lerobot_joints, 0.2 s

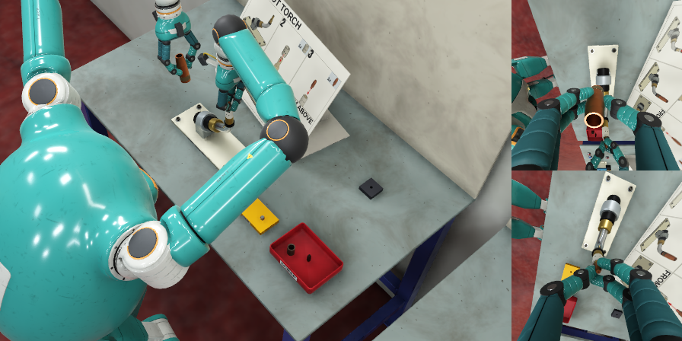R joints 134 32 -80 85 112 -91 54, 446 75 1017, -1 0 -100, 88 47 0, 0, tips 0 -7 144, 12 9 146, -12 -4 141. L joints 130 96 -87 119 -57 82 50, 414 243 1026, 0 -26 -97, 100 0 0, 13, tips 0 16 145, 12 -12 146, -12 -16 146. Torso joints 402. Base. Camera -132 -826 2233, 35 47 -81, 82 -57 2
{"right_j1.pos": 134.4, "right_j2.pos": 31.9, "right_j3.pos": -79.7, "right_j4.pos": 84.6, "right_j5.pos": 112.5, "right_j6.pos": -91.0, "right_j7.pos": 53.9, "right_grip.pos": 0, "right_thumb_x.pos": 0.0, "right_thumb_y.pos": -7.3, "right_thumb_z.pos": 144.2, "right_index_x.pos": 11.5, "right_index_y.pos": 8.7, "right_index_z.pos": 146.3, "right_middle_x.pos": -11.5, "right_middle_y.pos": -3.5, "right_middle_z.pos": 141.4, "left_j1.pos": 130.5, "left_j2.pos": 96.3, "left_j3.pos": -87.0, "left_j4.pos": 118.6, "left_j5.pos": -57.3, "left_j6.pos": 82.4, "left_j7.pos": 49.7, "left_grip.pos": 11, "left_thumb_x.pos": 0.0, "left_thumb_y.pos": 16.3, "left_thumb_z.pos": 144.6, "left_index_x.pos": 11.5, "left_index_y.pos": -12.3, "left_index_z.pos": 145.9, "left_middle_x.pos": -11.5, "left_middle_y.pos": -16.0, "left_middle_z.pos": 146.0, "t1.pos": 402.1, "forward.pos": 0.0, "left.pos": 0.0, "turn_left.pos": 0.0}

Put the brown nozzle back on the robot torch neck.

{"right_j1.pos": 135.3, "right_j2.pos": 32.1, "right_j3.pos": -80.9, "right_j4.pos": 84.7, "right_j5.pos": 113.4, "right_j6.pos": -90.1, "right_j7.pos": 68.5, "right_grip.pos": 0, "right_thumb_x.pos": 0.0, "right_thumb_y.pos": 21.6, "right_thumb_z.pos": 125.2, "right_index_x.pos": 11.5, "right_index_y.pos": -18.1, "right_index_z.pos": 131.3, "right_middle_x.pos": -11.5, "right_middle_y.pos": -16.4, "right_middle_z.pos": 133.5, "left_j1.pos": 130.5, "left_j2.pos": 96.2, "left_j3.pos": -87.0, "left_j4.pos": 118.5, "left_j5.pos": -57.2, "left_j6.pos": 82.4, "left_j7.pos": 49.7, "left_grip.pos": 0, "left_thumb_x.pos": 0.0, "left_thumb_y.pos": -14.4, "left_thumb_z.pos": 126.8, "left_index_x.pos": 11.5, "left_index_y.pos": 8.7, "left_index_z.pos": 135.9, "left_middle_x.pos": -11.5, "left_middle_y.pos": 12.2, "left_middle_z.pos": 131.9, "t1.pos": 402.2, "forward.pos": 0.0, "left.pos": 0.0, "turn_left.pos": 0.0}
